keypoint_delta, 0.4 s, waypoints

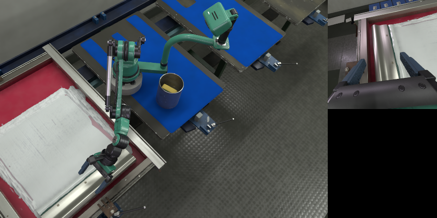R -109 959 267, -50 70 -50, -71 0 71, 76. Camera 1057, 12 86 50, 99 -14 0

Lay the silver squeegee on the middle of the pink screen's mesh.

R500516500501501500501501500
